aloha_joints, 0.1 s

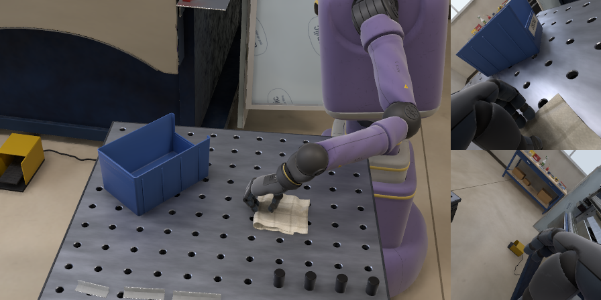R joints 115 4 -67 106 74 -115 95, 412 37 1144, 0 0 -100, 100 0 0, 83, tips 17 -11 104, 26 92 107, 7 92 107. L joints -27 54 54 77 86 -67 -46, 303 709 816, 1 -1 -100, -100 2 -1, 21, tips 17 -21 105, 26 -58 106, 7 -58 106. Torso joints 274. Camera 218 1809 1815, 13 -79 -60, -98 -18 2
[-0.472, 0.950, 0.951, 1.340, 1.509, -1.172, -0.798, 0.26, 0.017, -0.021, 0.105, 0.026, -0.058, 0.106, 0.007, -0.058, 0.106, 2.016, 0.062, -1.172, 1.856, 1.297, -2.013, 1.659, 1.00, 0.017, -0.011, 0.104, 0.026, 0.092, 0.107, 0.007, 0.092, 0.107, 0.274]

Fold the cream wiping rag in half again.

[-0.459, 0.948, 0.934, 1.320, 1.511, -1.163, -0.815, 0.26, 0.017, -0.022, 0.105, 0.026, -0.058, 0.106, 0.007, -0.058, 0.106, 2.016, 0.059, -1.174, 1.852, 1.296, -2.012, 1.657, 1.00, 0.017, -0.011, 0.104, 0.026, 0.092, 0.107, 0.007, 0.092, 0.107, 0.274]
